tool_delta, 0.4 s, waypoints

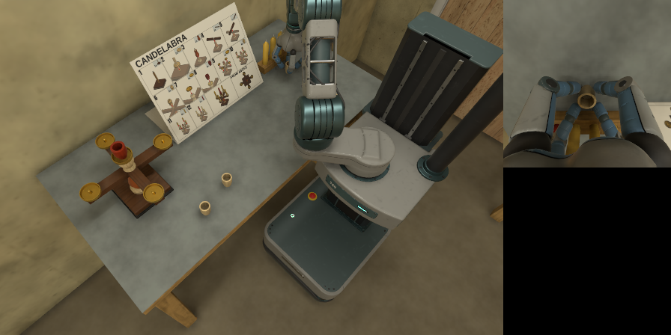R 157 900 1012, 0 100 0, -100 0 0, 38, tips 0 -29 157, 29 0 157, 0 29 158, -30 0 157. Base. Camera 938, 1 86 52, 100 -1 0

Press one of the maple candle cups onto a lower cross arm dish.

R500500500500500500484t500506500i491500500m500492500r507500500 B500500500
